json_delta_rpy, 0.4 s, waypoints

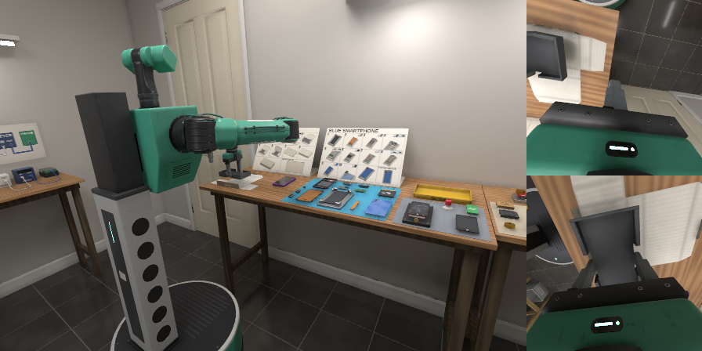R 487 -2 69, 3 0 -100, 100 -1 3, 71. L 502 190 122, 0 0 -100, 1 100 0, 0. Base. Camera -536 -947 449, 77 57 -28, 57 -82 -7

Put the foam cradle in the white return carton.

{"right": {"position": {"x": -1.8, "y": 11.4, "z": -16.0}, "rotation": {"roll": 0.5, "pitch": -0.1, "yaw": 0.0}, "grip": 0.63}, "left": {"position": {"x": 0.0, "y": -0.8, "z": 0.3}, "rotation": {"roll": 0.2, "pitch": 0.0, "yaw": 0.0}}, "base": {"forward": -0.3, "left": 0.4, "turn_left": 0.0}}
